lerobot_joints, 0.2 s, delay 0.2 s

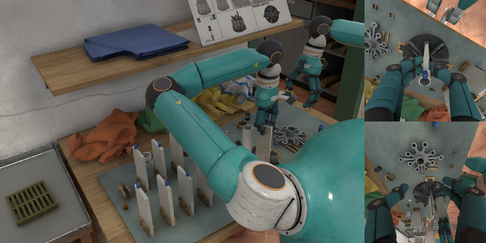R joints 98 94 -48 117 118 -90 -127, 428 -251 188, 0 26 -97, -100 0 0, 69, tips 0 -44 146, 12 42 147, -12 43 146. L joints 128 38 -65 111 -72 96 -144, 358 -39 187, 1 -2 -100, -38 92 -2, 4, tips 0 12 145, 12 -9 146, -12 -9 146. Torso joints 379. Base. Camera -257 574 753, 74 -41 -53, -51 -86 -6
{"right_j1.pos": 98.4, "right_j2.pos": 93.6, "right_j3.pos": -48.3, "right_j4.pos": 116.7, "right_j5.pos": 117.6, "right_j6.pos": -90.3, "right_j7.pos": -127.4, "right_grip.pos": 55, "right_thumb_x.pos": 0.0, "right_thumb_y.pos": -43.5, "right_thumb_z.pos": 145.6, "right_index_x.pos": 11.5, "right_index_y.pos": 42.5, "right_index_z.pos": 146.7, "right_middle_x.pos": -11.5, "right_middle_y.pos": 42.8, "right_middle_z.pos": 146.4, "left_j1.pos": 128.0, "left_j2.pos": 37.9, "left_j3.pos": -65.0, "left_j4.pos": 110.6, "left_j5.pos": -72.0, "left_j6.pos": 96.3, "left_j7.pos": -144.0, "left_grip.pos": 3, "left_thumb_x.pos": 0.0, "left_thumb_y.pos": 12.1, "left_thumb_z.pos": 144.7, "left_index_x.pos": 11.5, "left_index_y.pos": -9.0, "left_index_z.pos": 146.4, "left_middle_x.pos": -11.5, "left_middle_y.pos": -9.0, "left_middle_z.pos": 146.4, "t1.pos": 379.1, "forward.pos": 0.0, "left.pos": 0.0, "turn_left.pos": 0.0}

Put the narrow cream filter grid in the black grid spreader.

{"right_j1.pos": 98.4, "right_j2.pos": 93.6, "right_j3.pos": -48.3, "right_j4.pos": 116.7, "right_j5.pos": 117.6, "right_j6.pos": -90.3, "right_j7.pos": -127.4, "right_grip.pos": 55, "right_thumb_x.pos": 0.0, "right_thumb_y.pos": -43.8, "right_thumb_z.pos": 145.6, "right_index_x.pos": 11.5, "right_index_y.pos": 43.1, "right_index_z.pos": 146.7, "right_middle_x.pos": -11.5, "right_middle_y.pos": 42.8, "right_middle_z.pos": 146.4, "left_j1.pos": 126.8, "left_j2.pos": 38.2, "left_j3.pos": -65.3, "left_j4.pos": 111.7, "left_j5.pos": -73.2, "left_j6.pos": 95.2, "left_j7.pos": -143.8, "left_grip.pos": 0, "left_thumb_x.pos": 0.0, "left_thumb_y.pos": -7.7, "left_thumb_z.pos": 134.4, "left_index_x.pos": 11.5, "left_index_y.pos": 6.5, "left_index_z.pos": 138.6, "left_middle_x.pos": -11.5, "left_middle_y.pos": 6.5, "left_middle_z.pos": 138.6, "t1.pos": 379.1, "forward.pos": 0.0, "left.pos": 0.0, "turn_left.pos": 0.0}
